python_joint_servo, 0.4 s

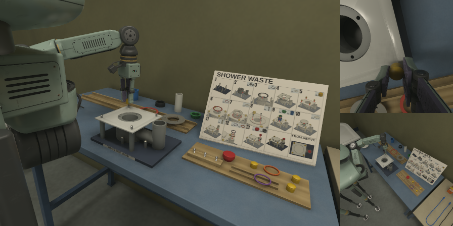R joints -75 103 70 108 71 105 158, 639 146 988, 0 0 -100, 26 97 0, 20. Torso joints 619. Base. Camera 40 -398 1252, 81 46 -37, 52 -85 7
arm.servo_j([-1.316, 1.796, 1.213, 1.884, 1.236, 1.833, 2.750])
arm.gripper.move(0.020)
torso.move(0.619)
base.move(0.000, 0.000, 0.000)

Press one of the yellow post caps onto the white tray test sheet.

arm.servo_j([-1.319, 1.782, 1.228, 1.898, 1.251, 1.820, 2.747])
arm.gripper.move(0.000)
